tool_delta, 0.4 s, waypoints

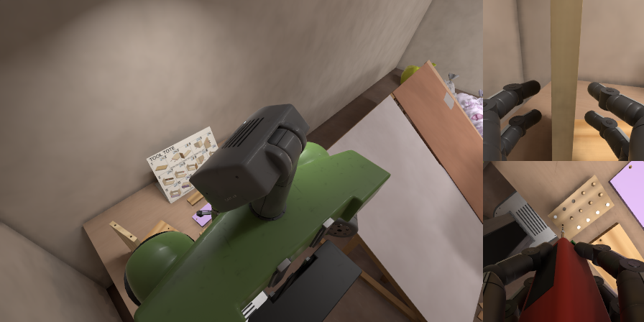R -55 915 454, 2 100 1, -10 -1 99, 21, tips 19 -18 145, 18 19 145, -18 16 145, -18 -16 145. L -405 1041 383, -87 0 50, 50 0 87, 50, tips 18 33 146, 18 -33 147, -18 -33 147, -18 33 147. Base. Camera 1158, 3 74 68, 100 -3 0

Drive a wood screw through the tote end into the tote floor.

R501500499500500500485t497533481i505450460m506454467r506547465 L500499518499500500499t500499500i500500500m500500500r500500500 B500501500
